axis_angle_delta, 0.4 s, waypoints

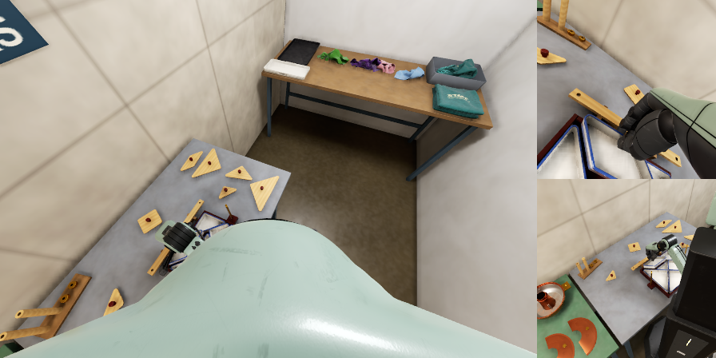R 275 366 905, 0 -2 -100, 46 89 -2, 0, tips 19 47 148, 31 63 150, 9 64 149, -13 51 67. Base. Camera 99 -1 1666, 54 -1 -84, -1 -100 0

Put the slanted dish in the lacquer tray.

position: 0.2 -0.2 -0.6; rotation: -0.90 0.42 -0.08 0.1; thumb: 0.5 3.3 -1.6; index: -0.4 -1.8 -0.8; middle: -0.2 -1.4 -0.8; ring: 0.0 0.0 0.0
base: 0.0 0.0 0.0
